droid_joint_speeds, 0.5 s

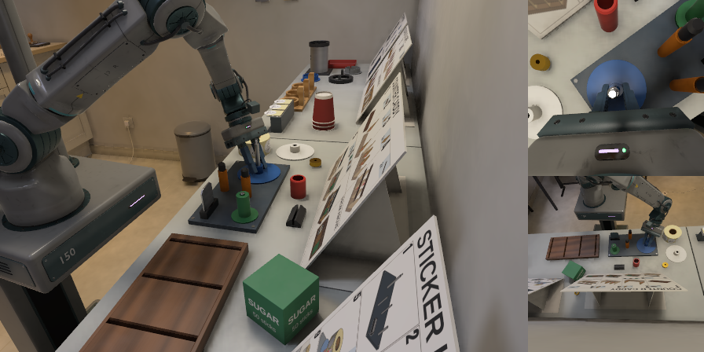R joints -22 53 53 112 -80 70 -34, 373 373 792, 41 -20 -89, -43 -90 0, 24. Torso joints 451. Camera 745 -404 1235, -37 80 -48, 92 38 -6

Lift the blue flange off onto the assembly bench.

[0.11, -0.22, 0.18, -0.02, 0.24, 0.10, -0.21, 1.00, -0.003]
